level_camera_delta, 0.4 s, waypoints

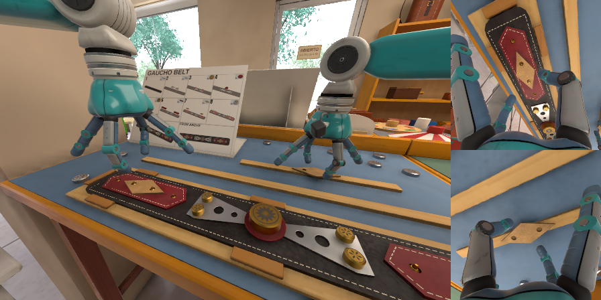R 216 171 313, 0 100 0, -4 0 100, 58, tips 0 -35 124, 96 0 109, 0 36 123, -96 0 108. L -161 115 245, 0 100 0, -6 0 100, 54, tips 0 34 123, 97 0 108, 0 -34 123, -96 0 108. Base. Camera 1058, 0 38 92, 100 0 0

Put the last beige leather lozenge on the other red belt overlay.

R499511500500500500484t500510500i500500500m500492500r499500500 L500500500500500500501t500501500i500500500m500500500r500500500 B500500500
